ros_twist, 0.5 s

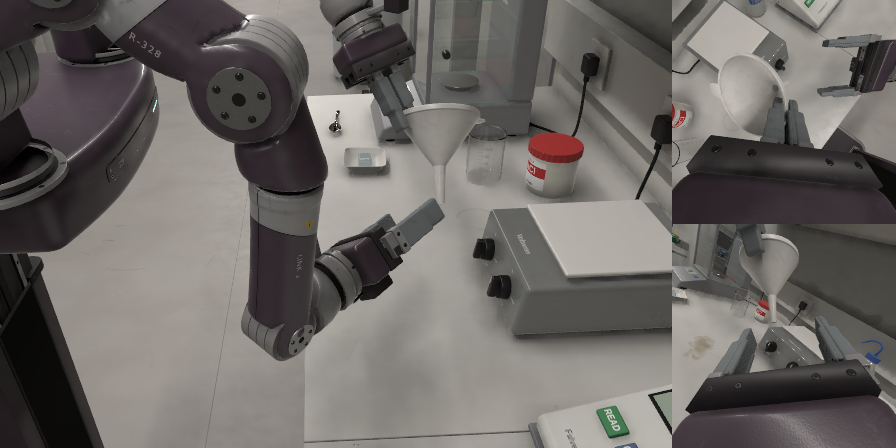R 481 -68 168, 72 69 11, 50 -62 61, 83. L 491 58 250, 41 -47 -78, -86 -48 -16, 8. Camera 379 -728 598, 1 84 -55, 100 -4 -3

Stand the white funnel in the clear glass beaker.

right_twist: {linear: {x: -0.044, y: -0.040, z: -0.002}, angular: {x: 0.00, y: 0.01, z: -0.01}}
right_gripper: {position: 0.094}
left_twist: {linear: {x: 0.108, y: 0.217, z: -0.015}, angular: {x: 0.48, y: -0.20, z: -0.47}}
left_gripper: {position: 0.000}
